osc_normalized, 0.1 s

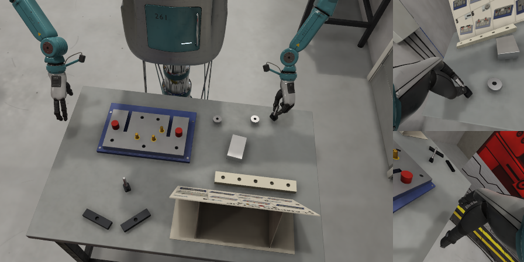R 349 -389 118, 0 0 -100, 100 0 0, 96, tips 15 -12 123, 21 106 124, 4 106 125. L 290 423 63, 11 -24 -96, -91 -41 0, 0, tips 15 -36 124, 16 -56 126, 6 -45 63. Base. Camera 1126 83 1180, -54 1 -84, -3 100 4

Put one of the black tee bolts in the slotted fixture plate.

[0.000, 0.000, 0.000, 0.000, 0.000, 0.000, -1.00, 0.000, 0.000, 0.000, 0.000, 0.000, 0.000, 0.000, 0.000, 0.000, 0.001, -0.021, 0.053, 0.000, 0.000, 0.000, 1.00, 0.000, 0.000, 0.000, 0.000, 0.000, 0.000, 0.000, 0.000, 0.000, 0.000, 0.000, 0.000]
